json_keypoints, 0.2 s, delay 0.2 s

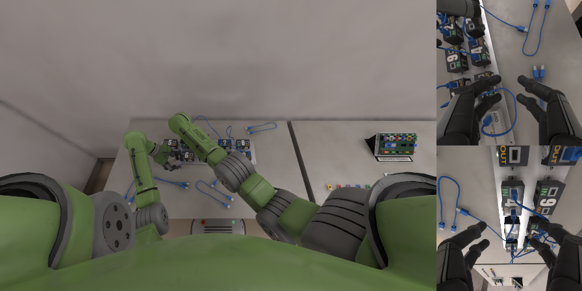R 474 60 134, 0 -38 -92, 100 1 0, 87, tips 18 -46 147, 18 57 144, -18 45 147, -18 -45 147. L 401 214 126, 1 -44 -90, -95 27 -14, 27, tips 19 21 146, 18 -21 146, -18 -21 146, -18 21 146. Base. Head 0 60. Camera 99 2 839, 49 0 -87, 0 -100 0
{"right": {"points": [473.6, 105.8, 244.7, 420.2, 59.5, 133.9, 527.3, 60.3, 133.7], "thumb": [18.1, -46.1, 147.0], "index": [18.4, 56.9, 144.4], "middle": [-18.4, 45.3, 147.0], "ring": [-18.4, -45.4, 147.2]}, "left": {"points": [400.1, 267.3, 233.5, 378.5, 220.5, 122.6, 423.1, 207.9, 129.1], "thumb": [18.8, 21.3, 146.3], "index": [18.4, -21.5, 146.4], "middle": [-18.4, -21.1, 146.3], "ring": [-18.4, 21.1, 146.2]}, "base": [0.0, 0.0, 0.000], "head": [-0.001, 1.052]}

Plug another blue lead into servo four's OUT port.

{"right": {"points": [474.8, 116.9, 299.4, 420.8, 70.3, 189.1, 527.8, 70.9, 188.4], "thumb": [18.2, -48.1, 146.9], "index": [18.4, 51.6, 146.7], "middle": [-18.4, 48.0, 146.8], "ring": [-18.4, -48.1, 147.0]}, "left": {"points": [400.6, 267.2, 233.2, 379.1, 220.4, 122.3, 423.6, 207.9, 128.8], "thumb": [18.8, 21.0, 146.1], "index": [18.4, -21.5, 146.2], "middle": [-18.4, -21.1, 146.2], "ring": [-18.4, 21.2, 146.1]}, "head": [-0.003, 1.053]}
